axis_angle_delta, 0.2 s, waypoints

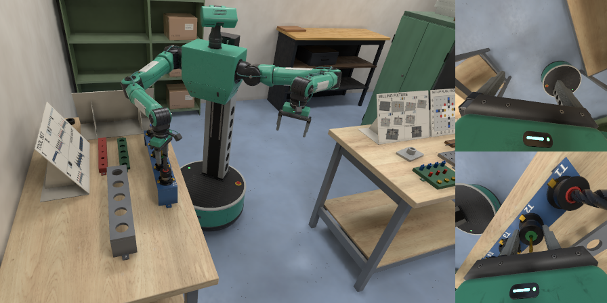R 697 42 150, 0 0 -100, 100 2 0, 49. L 437 549 306, 0 0 -100, 0 -100 0, 110. Base. Camera 1658 649 960, -79 -25 -56, -36 93 9

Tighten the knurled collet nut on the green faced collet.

right position: 0.0 -0.1 0.0; rotation: -0.06 0.39 -0.92 0.4; gripper: 6.0
left position: 0.0 0.0 0.0; rotation: 0.58 -0.82 0.05 0.1
base: 0.0 0.0 0.0
